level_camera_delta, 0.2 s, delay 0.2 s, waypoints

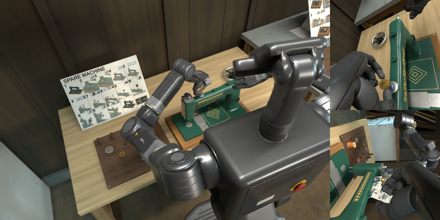R 260 755 794, -54 68 50, -78 -19 -60, 10, tips 15 29 124, 15 64 125, 6 43 75, -10 40 66, -22 39 59. L 103 797 809, 0 100 0, -65 0 -76, 11, tips 18 -28 107, 17 -65 108, 7 -43 74, -10 -40 65, -21 -40 58. Base. Camera 1036, -6 75 66, 100 8 0

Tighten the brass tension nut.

R500500499499500499501t500500500i499501501m500500500r500501499l500500499 L500499501500500500493t500495499i501504500m500500500r500500501l500500501 B500500500
